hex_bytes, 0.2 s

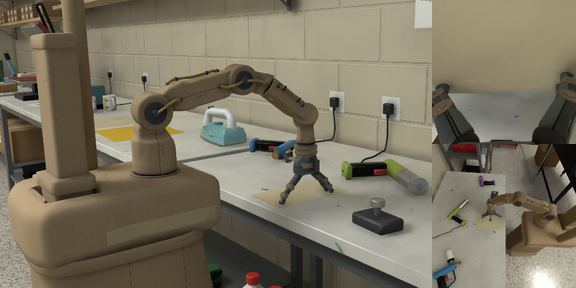R 229 446 1375, 2 100 1, 83 -2 56, 106, tips 0 -86 105, 10 84 109, -10 84 109. Camera 445, -1 20 98, 100 4 0

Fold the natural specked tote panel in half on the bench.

7FC82381D8008008000008007D27D180083B7C380081F7F0
